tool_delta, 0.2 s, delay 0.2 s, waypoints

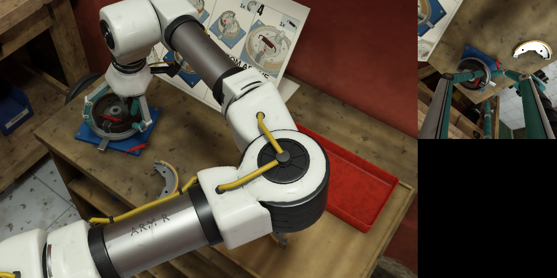R -166 762 614, -14 98 16, -34 10 -94, 66, tips 0 -18 200, 16 9 199, -71 41 200. Base. Camera 858, 0 81 59, 100 0 0

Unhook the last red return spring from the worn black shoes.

R479491504484515533501t500499500i500500500m500500500 B500500500
